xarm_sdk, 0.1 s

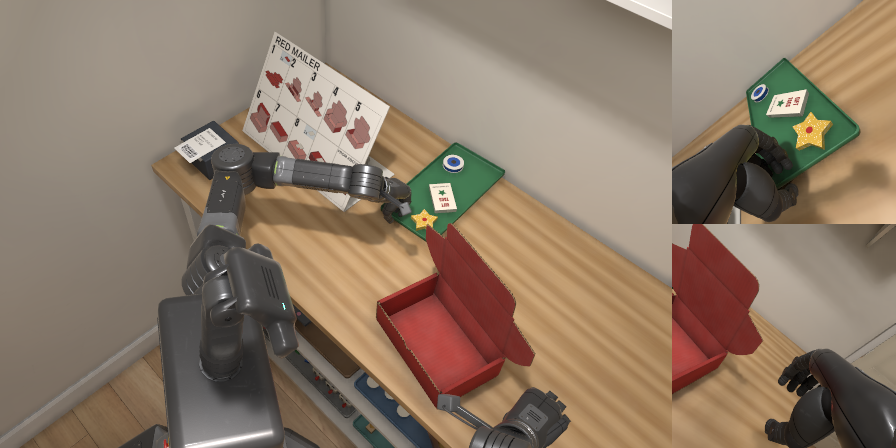R 513 -181 1031, 20 12 -97, 83 50 23, 44, tips 15 17 124, 21 77 125, 4 76 125, -12 77 121, -27 79 110. L 509 452 827, 0 0 -100, -84 -54 0, 20, tips 15 -31 123, 21 -64 125, 4 -67 125, -13 -67 122, -28 -69 110. Base. Camera 122 -486 2045, 15 61 -78, 97 -25 -1
right.set_servo_cartesian([513.3, -180.8, 1030.9, 166.7, 0.1, 121.0])
right.set_gripper_position(389)
right.move_thumb(15.1, 17.4, 124.5)
right.move_index(21.4, 76.7, 125.2)
right.move_middle(3.9, 76.1, 125.2)
right.move_ring(-12.1, 76.7, 121.2)
right.move_little(-27.1, 78.5, 109.7)
left.set_servo_cartesian([509.1, 452.1, 826.8, 179.9, 0.3, -57.5])
left.set_gripper_position(176)
left.move_thumb(15.4, -30.6, 122.9)
left.move_index(21.1, -63.5, 124.5)
left.move_middle(4.1, -67.3, 124.9)
left.move_ring(-12.8, -66.7, 121.6)
left.move_little(-27.8, -69.1, 109.6)
base.move(0.0, 0.0, 0.0)

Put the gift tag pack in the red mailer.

right.set_servo_cartesian([513.3, -181.1, 1030.9, 166.7, 0.1, 121.0])
right.set_gripper_position(384)
right.move_thumb(14.7, 18.0, 124.1)
right.move_middle(3.9, 76.2, 125.1)
right.move_ring(-12.1, 76.7, 121.1)
right.move_little(-27.0, 78.7, 109.7)
left.set_servo_cartesian([509.7, 451.7, 821.3, 179.9, 0.3, -57.5])
left.set_gripper_position(117)
left.move_thumb(16.4, -39.6, 120.9)
left.move_index(21.1, -59.5, 123.5)
left.move_middle(4.1, -63.3, 123.9)
left.move_ring(-12.8, -66.6, 121.6)
left.move_little(-27.8, -68.9, 109.6)
base.move(0.1, 0.1, 0.0)
